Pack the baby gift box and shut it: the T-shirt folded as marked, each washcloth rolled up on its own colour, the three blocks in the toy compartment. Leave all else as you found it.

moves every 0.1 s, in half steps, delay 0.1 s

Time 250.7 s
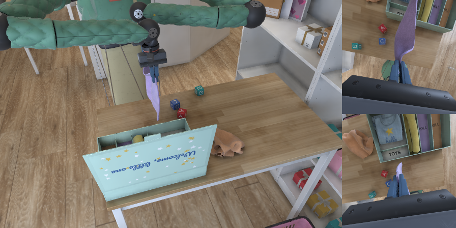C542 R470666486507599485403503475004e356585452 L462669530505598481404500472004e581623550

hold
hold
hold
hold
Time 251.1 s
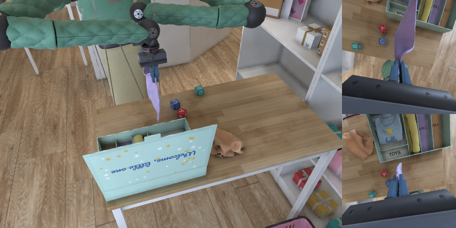C542 R470666486507599485403503475004e356585452 L462669530505598481404500472004e581623550

hold
hold
hold
hold
R496514501e506508500 L497514503
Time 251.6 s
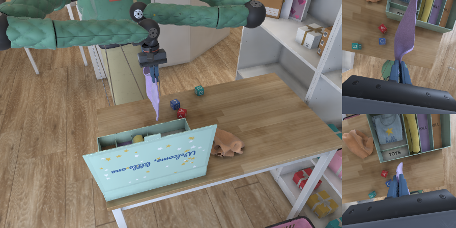C542 R470666486507599485403503475004e356585452 L462669530505598481404500472004e581623550

R495532497 L494530502
R493536496 L492536500502500501500
R488536495501500502500 L487536499e497520505
R487532497502500501500 L485534498
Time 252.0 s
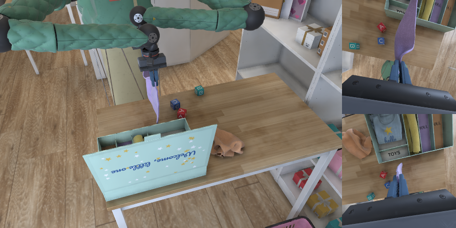C542 R469671485507599485403503475004e356587452 L461675529505598482404500472004e580627550

R487528497 L485532498
R482526497 L482528501
R476524496 L479524500
R472522495 L474520497
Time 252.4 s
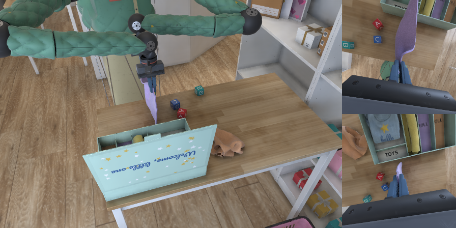C542 R466678484506599486403503475004e353592452 L458682528505598482404500472004e577631549

R469522494e472514504 L467520495
R467524493e470512504 L463520494
R464526491e468514505 L462524492
R462530492 L464528491
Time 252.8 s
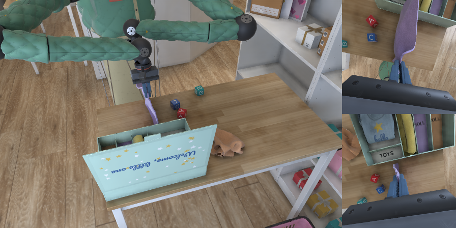C542 R459684482506599486403503475004e347594453 L451687527505598482404500472004e571636544

R462534490 L464536491
R460538492 L462540490
R459540493 L457540489e464526481
R456544492 L454542490
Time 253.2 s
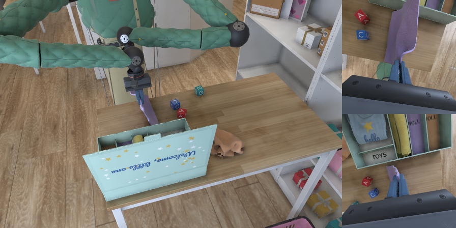C542 R451692479506599486403503475004e338598455 L443695524505598482404500472004e563642540

R457540489e463516510 L454540490
R456540490 L452540491
R456540490 L454542492
R454542490 L456542492
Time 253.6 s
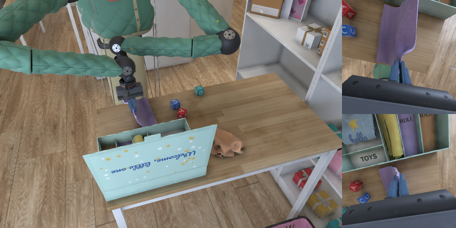C542 R441701477506599486403503475004e329602457 L432704521505598482404500472004e553648535

R456540492 L458540491e463522487
R454540490 L458540491
R454542490e467516515 L456540492
R456540490e469514515 L459540493
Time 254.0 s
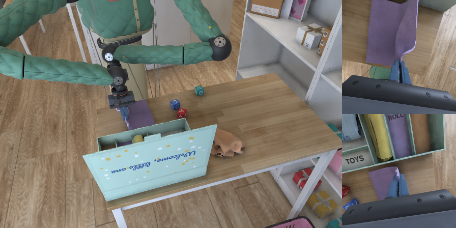C542 R431711474506599486403503475004e320607461 L423714519505598482404500472004e544654532

R460534490e471512514 L459538493
R459534493e469512515 L459536493
R461532494e473512514 L460530492
R465530493e477512513 L464528491
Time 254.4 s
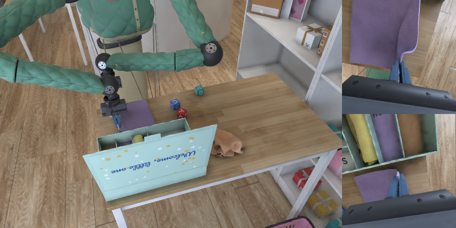C542 R422720472506599486403503475004e312609465 L413723517505598482404500472004e534660530

R467526493e480510512 L466526491
R471522494e482510511 L469524494
R471522494e482510511 L472522495
R472518495e482502509 L472520495
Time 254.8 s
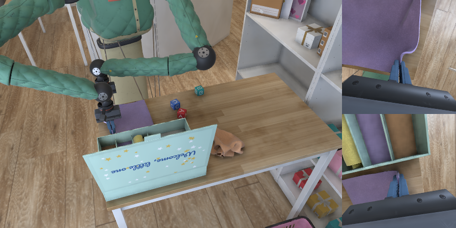C542 R414726469506599486403503475004e307611468 L406729514505598482404500472004e527664529

R474514497 L474516497
R485506498 L483508499
hold
hold
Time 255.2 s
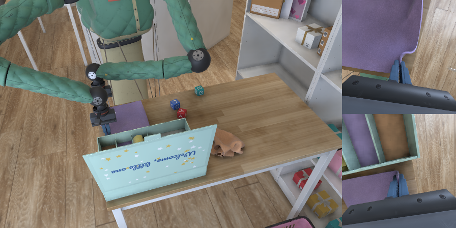C542 R409730468506599486403503475004e303611470 L401733513505598482404500472004e521666528

hold
hold
R499498502
L501498502
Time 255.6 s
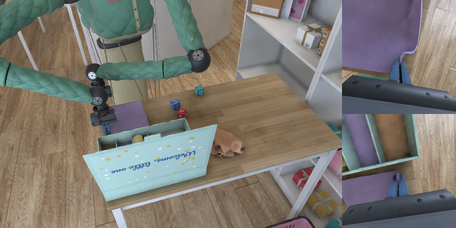C542 R409730468506599486403503475004e303611470 L401733513505598482404500472004e522666528

hold
hold
hold
R505488503496500514500 L504490505497500513500
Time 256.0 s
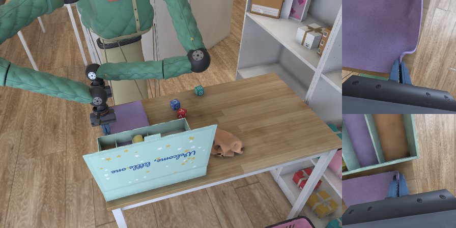C542 R409730468506599486403503475004e303611470 L401733513505598482404500472004e522666528

R509480504493500527500 L507482509493500527500
R514478506491500534500 L513480511491498534500
R514482506491500536500 L513482511489500534500e571514547
R512486505489500536500 L509488510489500534500e570514549
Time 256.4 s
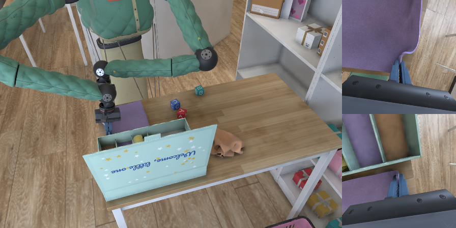C542 R411726469488597481404483476004e313611465 L402730514487597477406481472004e531669534

R509488504489500534500 L507492510491500534500
R508494506491500534500e595504469 L509496510491500534500
R510496507491500534500e600506472 L510496507491500534500
R514498506491500534500e601510476 L511498509491500536500
